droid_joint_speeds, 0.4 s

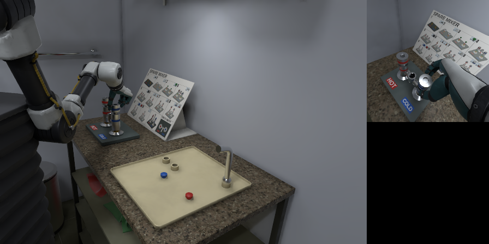R joints 17 -1 99 1 -73 30, 557 -205 159, 17 33 -93, 92 -39 2, 50, tips 15 14 125, 24 79 126, 7 79 125, -10 42 60, -22 39 54. Torso joints 460. Base. Camera -497 -602 512, 93 8 -36, 11 -99 5

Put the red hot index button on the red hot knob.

[0.03, 0.00, 0.04, 0.00, -0.06, 0.00, 0.48, 0.000, 0.000, 0.000, 0.000, 0.000, 0.000, 0.000, 0.000, 0.000, 0.000, -0.001, 0.011, 0.000, -0.001, 0.005, 0.000, 0.000, 0.000, 0.000]
